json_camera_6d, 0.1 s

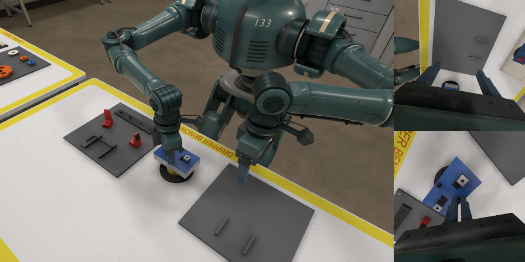R -77 79 763, -2 73 68, 31 65 -69, 8. L 127 85 613, -3 73 68, -59 53 -60, 85. Base. Camera 1459, 3 -73 -68
{"right": {"position": [-0.077, 0.079, 0.763], "rotation": [0.950, -0.198, 0.240, 0.310, 0.651, -0.693], "gripper": 0.008}, "left": {"position": [0.127, 0.085, 0.613], "rotation": [0.806, 0.419, -0.419, -0.591, 0.535, -0.604], "gripper": 0.085}, "base": [0.000, 0.000, 0.000]}

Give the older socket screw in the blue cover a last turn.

{"right": {"position": [-0.077, 0.078, 0.763], "rotation": [0.938, -0.221, 0.268, 0.347, 0.644, -0.682], "gripper": 0.000}, "left": {"position": [0.127, 0.085, 0.613], "rotation": [0.806, 0.418, -0.419, -0.591, 0.535, -0.603], "gripper": 0.085}, "base": [0.000, 0.000, 0.000]}
